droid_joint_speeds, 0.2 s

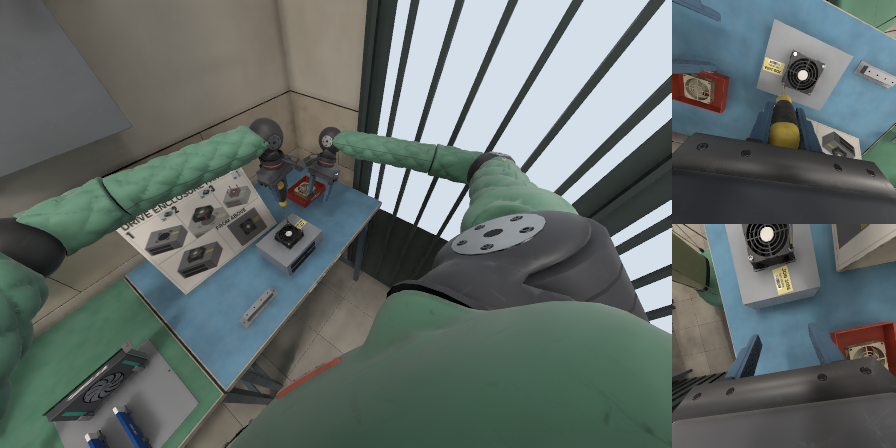R joints 38 64 -46 105 93 -82 -76, 680 -401 164, -11 41 -91, 96 28 1, 66. L joints 78 5 -87 93 78 -92 -69, 672 -252 254, 1 -1 -100, -41 91 -1, 29. Torso joints 875. Base. Head -38 50. Camera 125 -55 769, 50 -39 -77, -62 -79 0

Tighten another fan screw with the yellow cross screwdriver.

[0.00, 0.00, 0.00, 0.00, 0.00, 0.00, 0.00, 0.40, 0.05, 0.01, -0.06, 0.00, 0.06, 0.06, -1.41, 1.00, 0.000, 0.000, 0.000, 0.00, 0.00, 0.00]
